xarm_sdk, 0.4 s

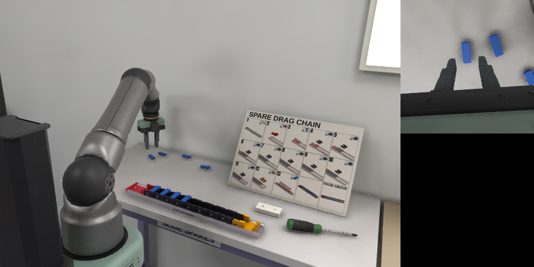R 662 279 61, 0 0 -100, 88 -48 0, 35. Base. Camera -469 -567 603, 83 45 -32, 48 -88 2
arm.set_servo_cartesian([662.2, 279.3, 61.4, 179.8, 0.1, 61.4])
arm.set_gripper_position(269)
base.move(0.0, 0.0, 0.0)

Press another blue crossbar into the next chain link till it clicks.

arm.set_servo_cartesian([661.3, 281.0, 47.6, 179.8, 0.1, 60.9])
arm.set_gripper_position(200)
base.move(0.0, 0.2, 0.0)
